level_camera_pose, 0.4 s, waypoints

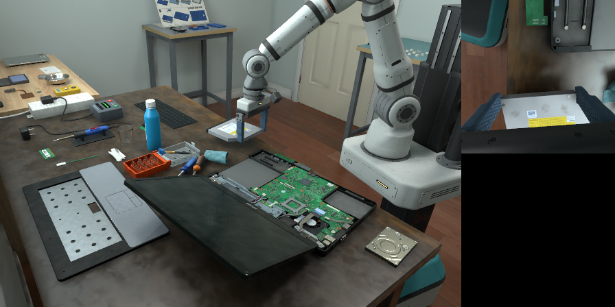R 80 499 1031, 0 100 0, -67 0 -74, 105. Base. Camera 546, 1 49 87, 100 -2 0
R520625508500600500433500426105 B500500500

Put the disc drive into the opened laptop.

R520622508500600500433500426095
